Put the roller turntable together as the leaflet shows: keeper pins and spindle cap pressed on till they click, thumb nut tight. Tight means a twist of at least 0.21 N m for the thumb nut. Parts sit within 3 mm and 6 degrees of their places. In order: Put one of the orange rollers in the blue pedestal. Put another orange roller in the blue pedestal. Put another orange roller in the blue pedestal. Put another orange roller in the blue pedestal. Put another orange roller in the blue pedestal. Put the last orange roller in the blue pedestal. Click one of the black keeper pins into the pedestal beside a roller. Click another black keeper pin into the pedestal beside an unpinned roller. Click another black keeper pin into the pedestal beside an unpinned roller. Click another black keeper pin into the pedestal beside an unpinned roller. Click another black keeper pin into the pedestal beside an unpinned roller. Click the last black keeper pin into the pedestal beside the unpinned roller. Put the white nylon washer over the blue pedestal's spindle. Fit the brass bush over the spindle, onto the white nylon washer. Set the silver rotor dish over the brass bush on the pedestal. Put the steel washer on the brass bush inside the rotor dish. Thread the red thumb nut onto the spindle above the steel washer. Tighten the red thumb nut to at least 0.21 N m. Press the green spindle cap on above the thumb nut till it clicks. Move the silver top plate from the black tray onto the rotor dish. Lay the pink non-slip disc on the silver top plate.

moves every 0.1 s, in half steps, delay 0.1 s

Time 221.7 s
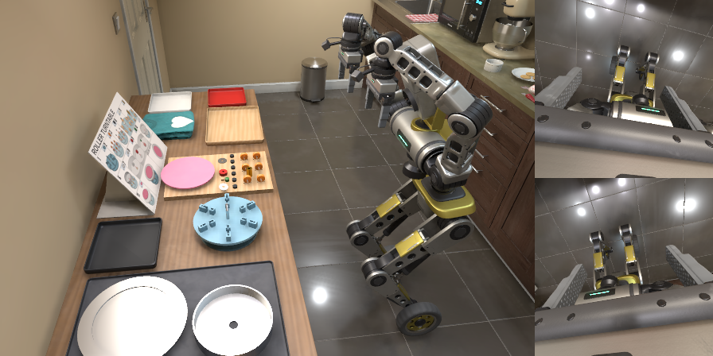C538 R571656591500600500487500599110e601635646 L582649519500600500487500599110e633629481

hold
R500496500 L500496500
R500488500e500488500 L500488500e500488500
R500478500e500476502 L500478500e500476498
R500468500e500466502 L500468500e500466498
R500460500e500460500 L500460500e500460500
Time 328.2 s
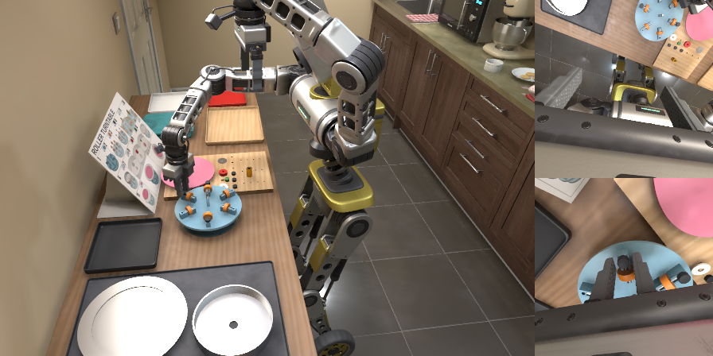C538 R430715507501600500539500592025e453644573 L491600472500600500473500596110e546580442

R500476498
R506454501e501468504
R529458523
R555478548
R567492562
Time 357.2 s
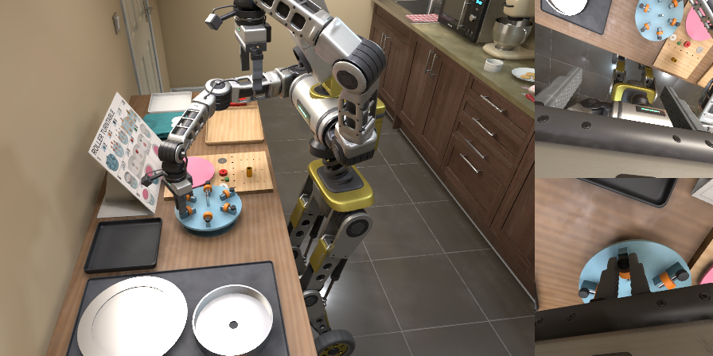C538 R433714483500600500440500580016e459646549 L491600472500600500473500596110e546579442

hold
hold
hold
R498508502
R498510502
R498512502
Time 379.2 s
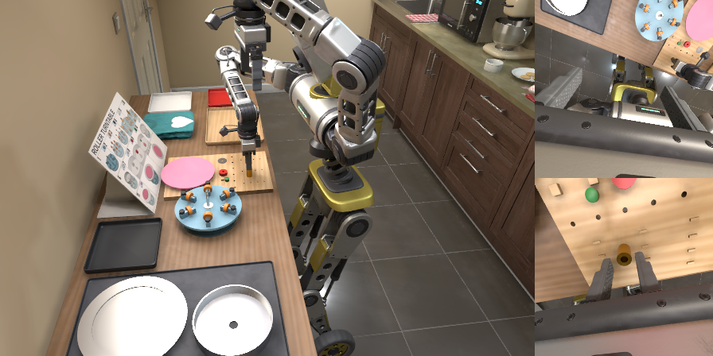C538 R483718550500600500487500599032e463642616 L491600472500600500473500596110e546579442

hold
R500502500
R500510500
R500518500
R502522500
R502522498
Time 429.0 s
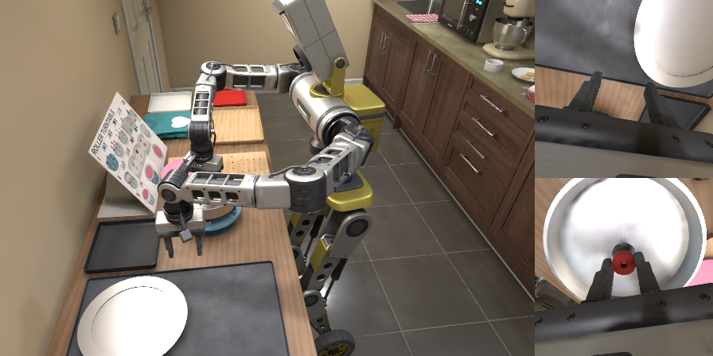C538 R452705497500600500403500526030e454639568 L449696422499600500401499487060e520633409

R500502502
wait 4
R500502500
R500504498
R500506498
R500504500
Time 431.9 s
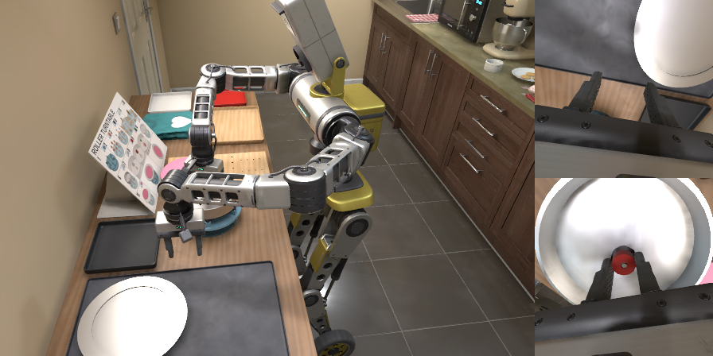C538 R452709498500600500403500526030e454640568 L449696422499600500401499487060e520633409

R500502500
R500504502
hold
hold
R500502500
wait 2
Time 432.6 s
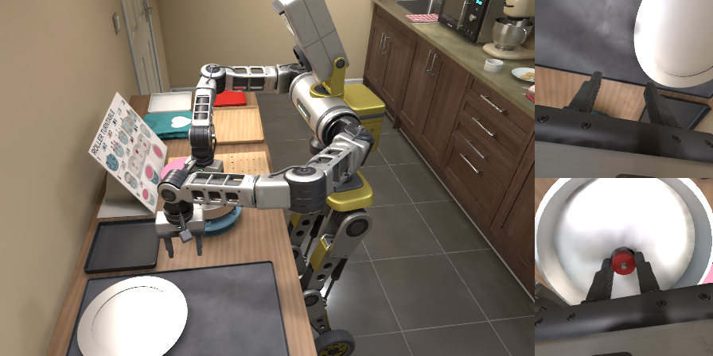C538 R452710498500600500403500526030e454641568 L449696422499600500401499487060e520633409

hold
R502504500
hold
hold
R502506500
hold
R500508500
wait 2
R502508500500530500500
R502508500500560500500
R502508500500572500500
R502508500500572500500e501494494
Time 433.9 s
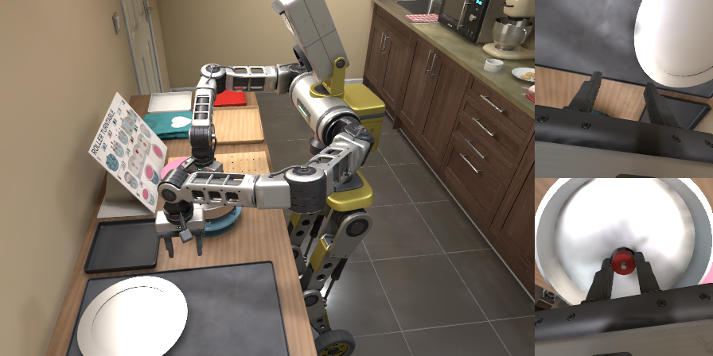C538 R452710498500600500414500552030e454641568 L449696422499600499401499487060e520633409

R502508500500574500500
R502508500500574500500
R500508500500574500500
R500508500500574500500
R500508500500574500500
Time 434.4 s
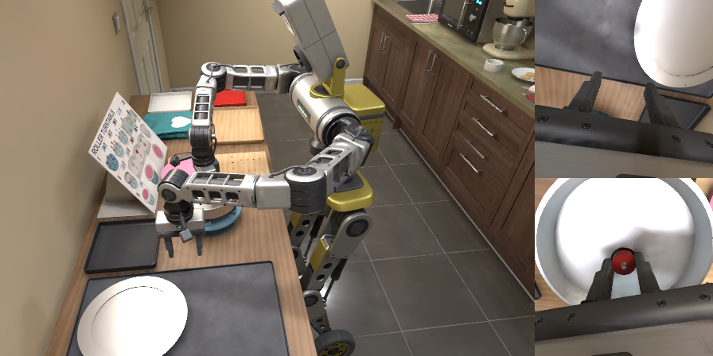C538 R452710498500600500466500594030e454639568 L449696422499600499401499487060e520633409

R500508500500574500500
R500508502500574500500
R500508502500574500500e501492496
R500508502500574500500
R500508502500570500500
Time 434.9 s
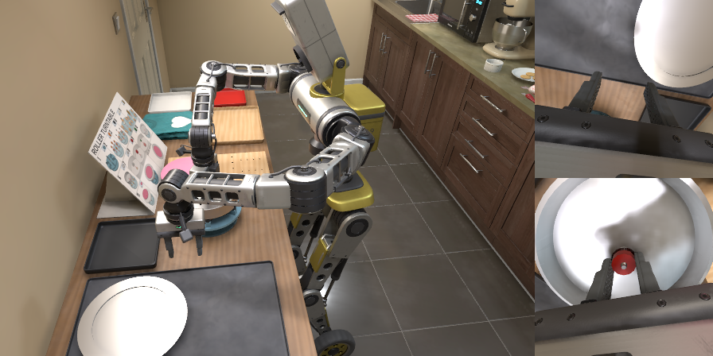C538 R452710498500600500540500592030e454637568 L449696422499600500401499487060e520632409

R500508502500544500500
hold
hold
R500508502500544500500
R500508502500586500500
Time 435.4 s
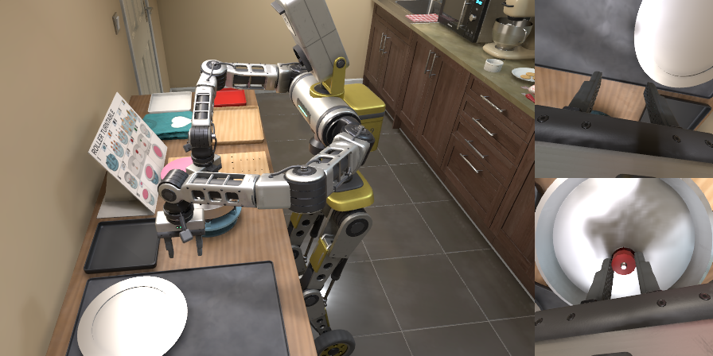C538 R452710497500600500566500575030e454637567 L449696422499600500401499487060e520632409

R500508502500602500500
R500508502500604500500e503490496
R500508502500604500500
R500508502500602500500
R502508502500602500500
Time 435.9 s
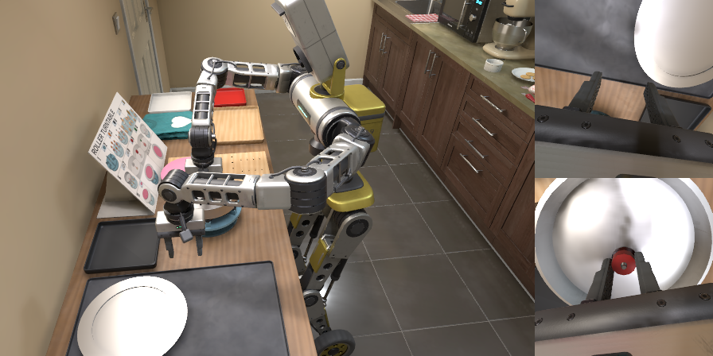C538 R452710497500600500600500499030e455635567 L449696422499600499401499487060e520633409

R502508500500604500500
R502508502500604500500
R502508502500604500500e503486492
R502506502500604500500
R500506502500604500500
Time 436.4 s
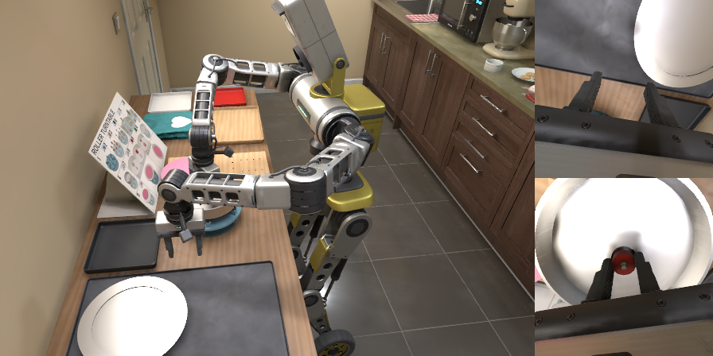C538 R452710498499600500548500412030e456631566 L449696422499600500401499487060e520633409

R500506500500604498500
R500506500500604498500
R502506500500602500500
R502506500500602500500e508484491
R502506500500604500500
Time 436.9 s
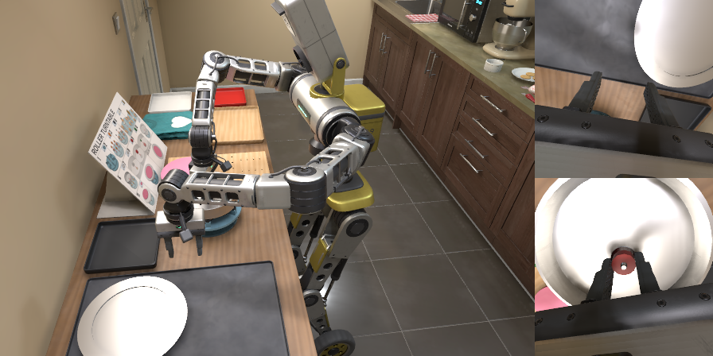C538 R452710498500600500465500406030e456629565 L449696422499600499401499487060e520633409

R502506500500604500500
R502506500500604500500
R502506502500596500500
R500506502500560500500
R500506502500522500500
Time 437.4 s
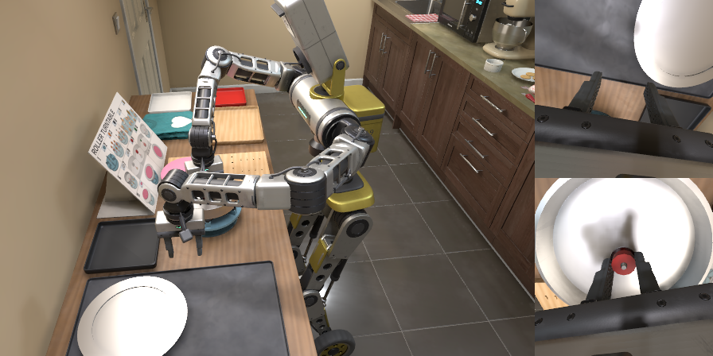C538 R452710498500600500405500469030e458624562 L449696422499600500401499487060e520633409

hold
hold
R502504500500500500514
R502502500500500500511
R500500500
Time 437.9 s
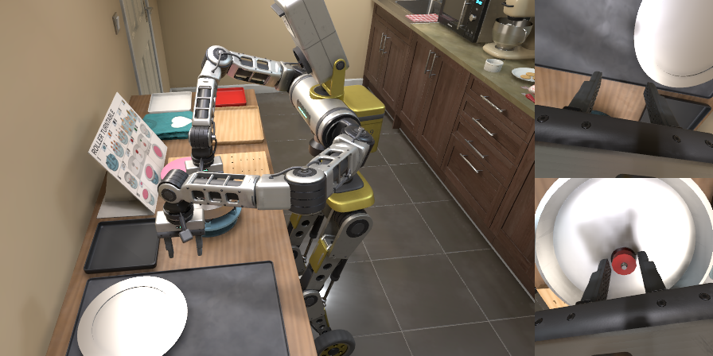C538 R452710498500600501404500473045e459624562 L449696422499600500401499487060e520633409

R498498500500494500500
R500498500500456500500
R500500498500414500500
R500500500500394500500
R500500500500390500500
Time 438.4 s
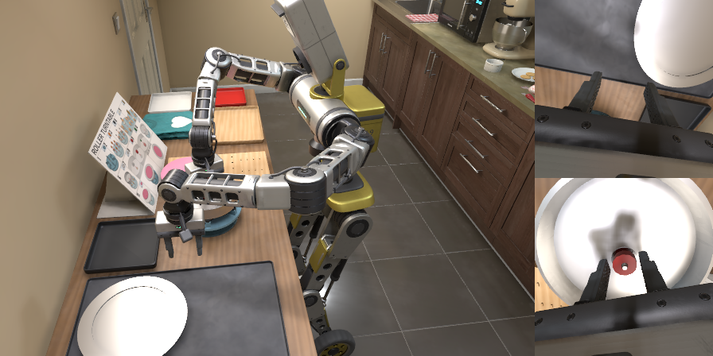C538 R452710498500600500424500436041e458625563 L449696422499600500401499487060e520633409

R500502500500390500500
R500500500500390500500e495512505
R500500500500392500500
R500500500500392500500
R500500500500390500500
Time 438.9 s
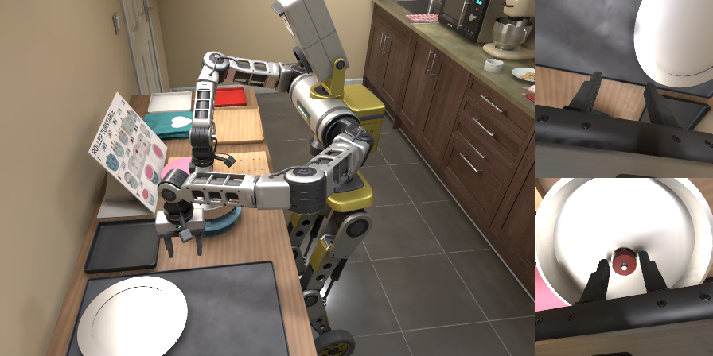C538 R452710498500600500516500401041e456630565 L449696422499600500401499487060e520633409

R498500500500390500500
R500500500500390500500
R500502500500390500500
R500500500500390500500e498506502
R498500500500392500500
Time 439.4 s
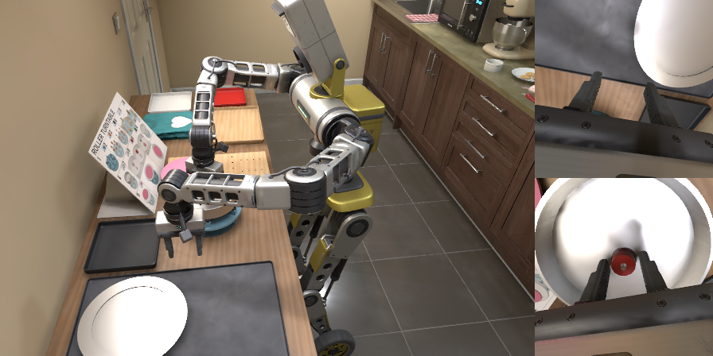C538 R452710498500600500593500463041e455634567 L449696422499600500401499487060e520633409

R500500498500392500500
R500500498500390498500
R500500500500390500500
R500502502500392500500
R500500502500390500500
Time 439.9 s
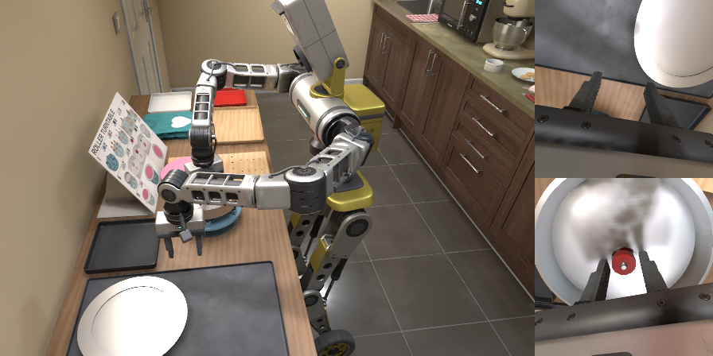C538 R452710498500600500573500568041e454637568 L449696422499600500401499487060e520633409

R500500500500390500500
R500500500500390500500
R500500500500390500500e500502500
R500500500500392500500
R502500500500392500500
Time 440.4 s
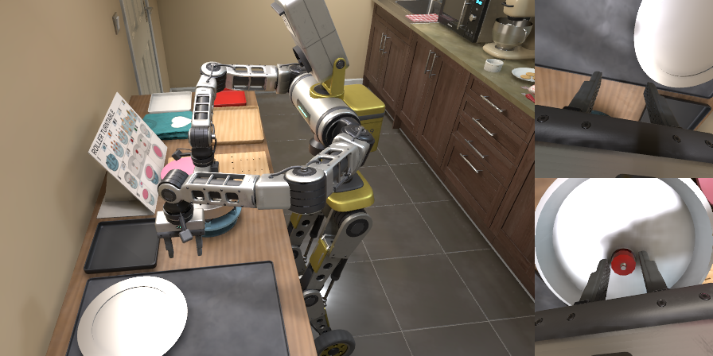C538 R452710498500600500480500598041e454639568 L449696422499600499401499487060e520633409

R500500500500390500500
R500500500500390500500
R500500500500390500500
R500502500502398500500
R500502500502436500500
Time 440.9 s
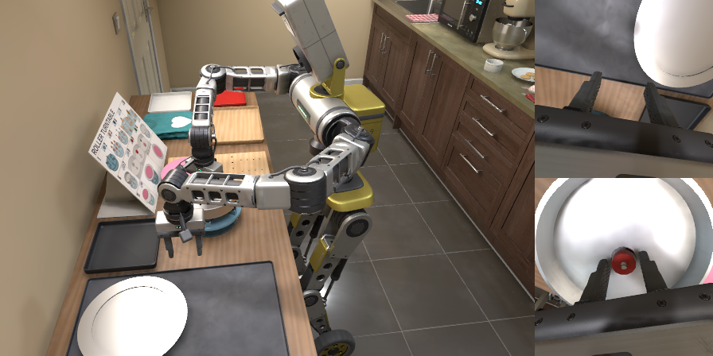C538 R452710498500600500406500535041e454642568 L449696422499600499401499487060e520633409

hold
hold
R500498500500500500496
hold
hold
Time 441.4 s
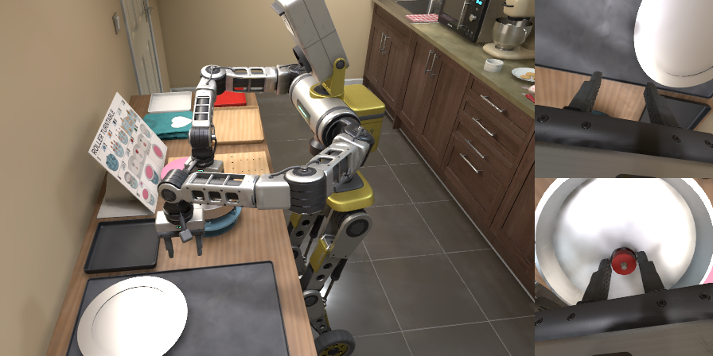C538 R452710498500600501403500525037e454642568 L449696422499600500401499487060e520633409

hold
R500500500500500500495
hold
R500500500500500500495
hold
R500500498500500500495
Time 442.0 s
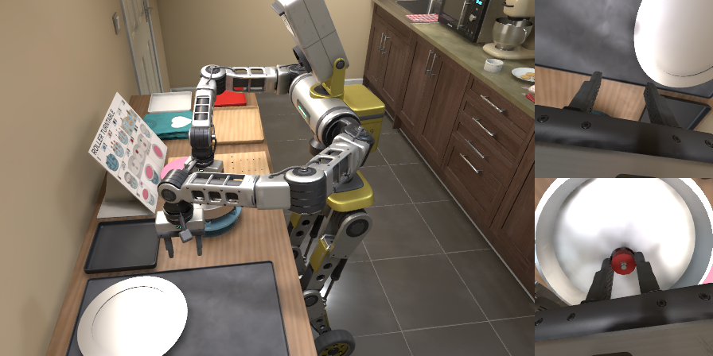C538 R452710498500600501403500525031e454642568 L449696422499600500401499487060e520633409

hold
hold
R500500498498542500500e500492498
R500500498498586500500
R500500500500602500500
R500500500500602500500
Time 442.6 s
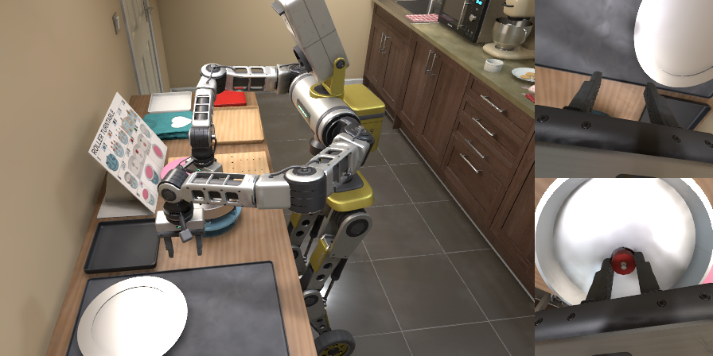C538 R452710498500600500421500561031e454640568 L449696422499600499401499487060e520633409

R500500500500602500500
R500500500500602500500
R500500500500602500500
R500500500500602502500e502488498
R500500500500604500500
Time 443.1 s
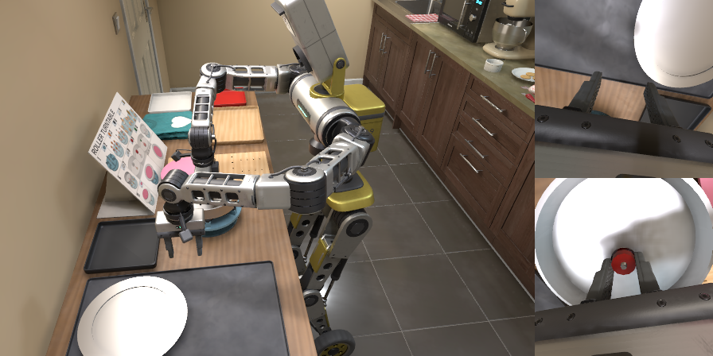C538 R452710498501600500505500600031e454640568 L449696422499600499401499487060e520633409

R500500500500604500500
R500500500500602500500
R500500500500602500500
R500500500500602500500e503486496
R502500500500602500500
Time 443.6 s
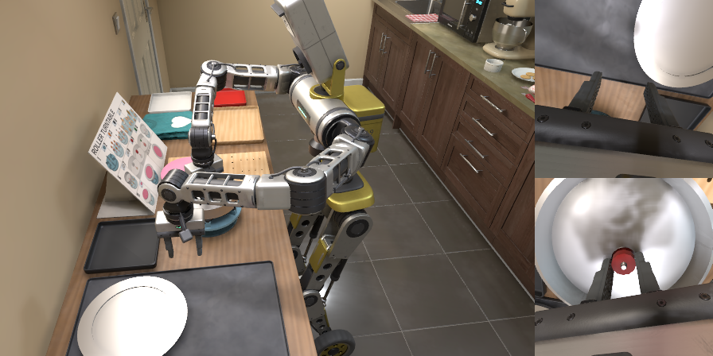C538 R452710497500600500589500545031e455637567 L449696422499600499401499487060e520633409

R502500500500602500500
R502500500500602500500
R502500500502602500500
R502500500500602500500
R502500502500602500500
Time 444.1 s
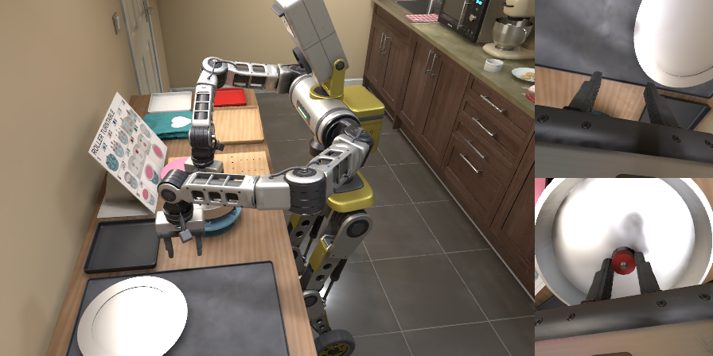C538 R452710497500600500592500461031e455635567 L449696422499600500401499487060e520633409

R502500502500602500500
R502500502500602500500e503482492
R502498500500602500500
R504498501500602500500
R504498501500602498500
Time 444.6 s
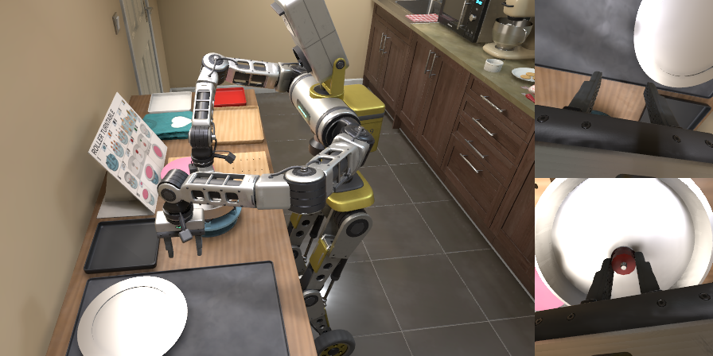C538 R452710498499600500521500402031e456631566 L449696422499600500401499487060e520633409

R504500501500602498500
R504500501500602500500
R502500500500602500500
R502500500500602498500e508480489
R502500500500602500500
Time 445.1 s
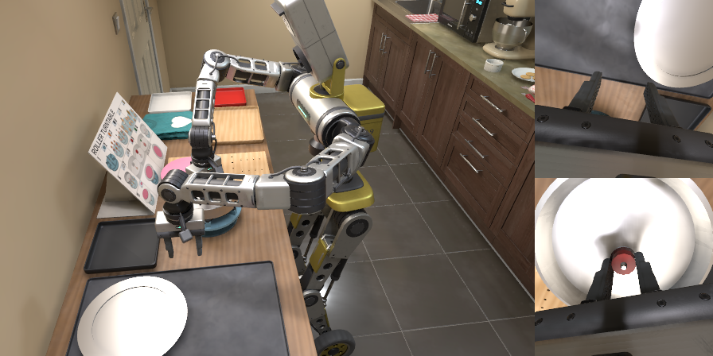C538 R452710498500600500432500427031e457628564 L449696422499600499401499488060e520633409

R502498500500596500500
R502498500500560500500
R500498498500522500500
hold
hold
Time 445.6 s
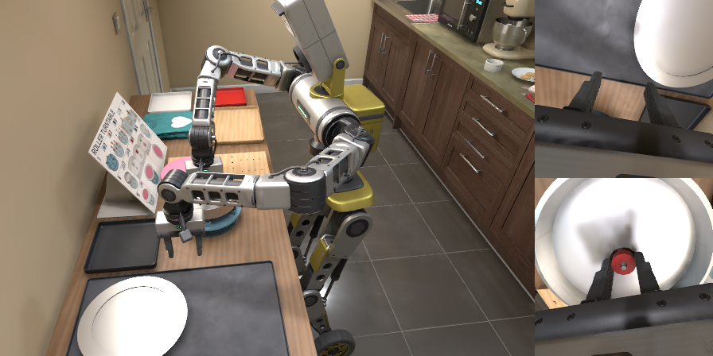C538 R452710498500600500403500474031e459624562 L449696422499600499401499487060e520633409

R500498500500498500515
R500498500500498500511
R500500500500500500500
hold
hold
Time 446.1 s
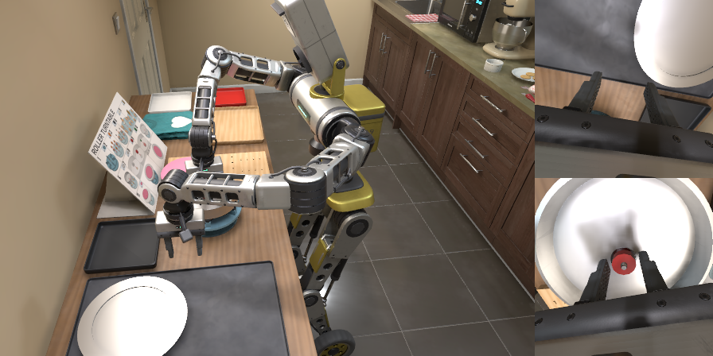C538 R452710498500600500404500474042e459624562 L449696422499600500401499487060e520633409

hold
R500500500500492500500
R502500500500454500500
R502500500500414500500
R500500500500394500500
R500500500500390500500
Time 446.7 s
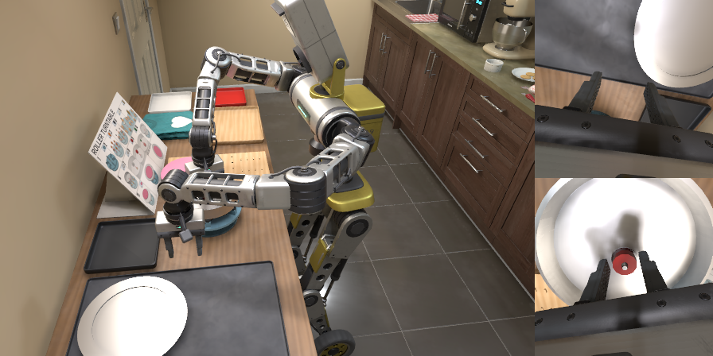C538 R452710498500600500424500436042e457626564 L449696422499600500401499487060e520633409

R500500500500392500500
R500500500500392500500
R498500500500390500500
R498500500500390500500
R500500500500390500500
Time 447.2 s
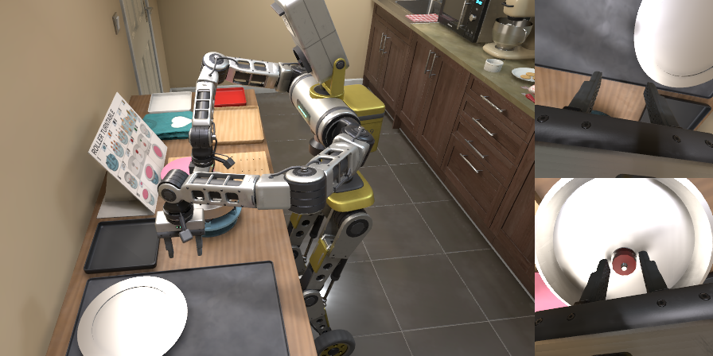C538 R452710498500600500516500401042e456631566 L449696422499600500401499487060e520633409

R500500500500390500500
R500502500500390500500e498508502
R500500500500392500500
R502500500500392500500
R500500500500390500500
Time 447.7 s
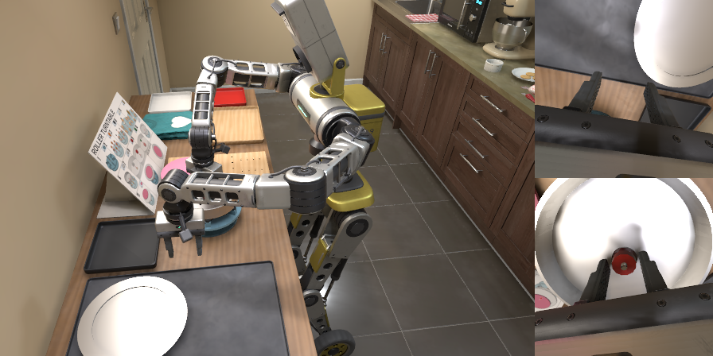C538 R452710498500600500593500462042e455634567 L449696422499600500401499487060e520633409

R500500500500390500500
R500500500500390500500
R500500500500390500500
R500500500500392500500
R498500500500392500500
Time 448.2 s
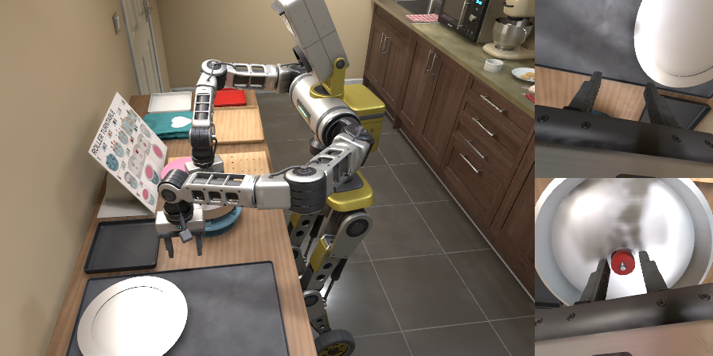C538 R452710498500600500585500552042e454637568 L449696422499600500401499487060e520633409

R500500500500390500500e500504500
R500500500500390500500
R500500500500390500500
R500500500500390498500
R500500500500392500500
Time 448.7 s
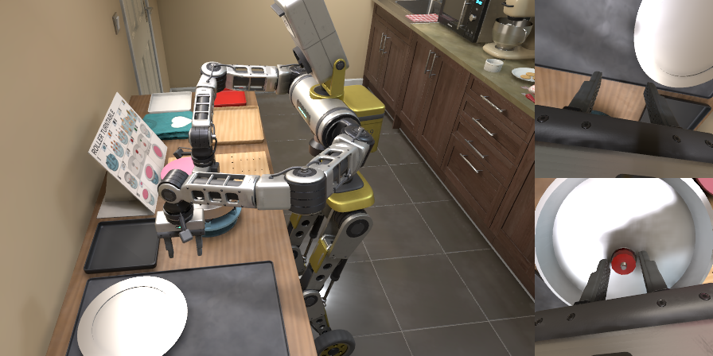C538 R452710498500600500500500600042e454639568 L449696422499600500401499487060e520633409

R500500500500392500500
R502500500500390500500e500500500
R502502500500390500500
R500500500500398500500
R500500500500436500500
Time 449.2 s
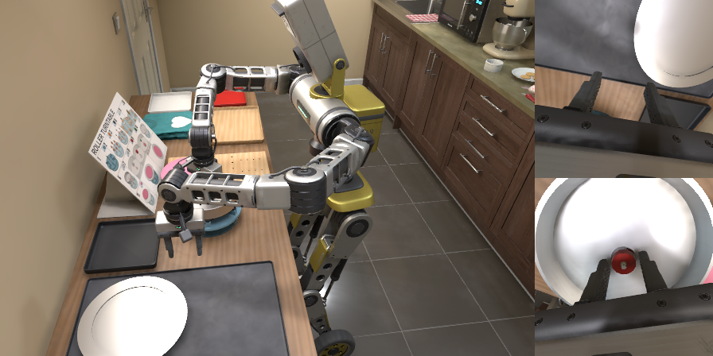C538 R452710498500600500414500552042e454641568 L449696422499600500401499487060e520633409

hold
R500500500500496500500
R500500500500500500496
hold
hold
